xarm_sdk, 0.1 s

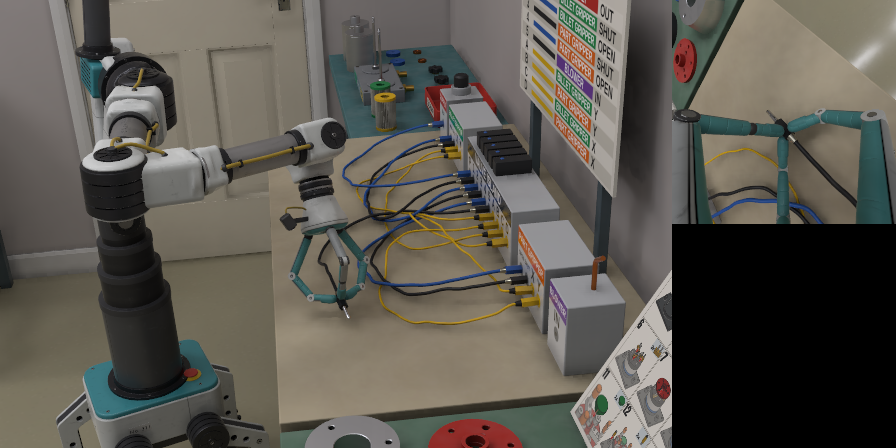R 258 -637 22, -5 -53 -85, 8 85 -53, 9, tips 0 -7 164, 12 5 166, -12 5 166. Base. Camera -253 -1905 877, 33 83 -45, 91 -40 -6
arm.set_servo_cartesian([258.5, -636.7, 22.2, -148.1, 0.1, 174.6])
arm.set_gripper_position(45)
arm.move_thumb(0.0, -6.9, 163.6)
arm.move_index(12.3, 5.2, 166.4)
arm.move_middle(-11.8, 5.1, 166.5)
base.move(0.0, 0.0, 0.0)

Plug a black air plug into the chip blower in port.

arm.set_gripper_position(1)
arm.move_thumb(0.0, -8.6, 165.2)
arm.move_index(-0.7, 4.2, 159.4)
arm.move_middle(1.2, 4.1, 159.5)
base.move(0.1, 0.1, 0.0)
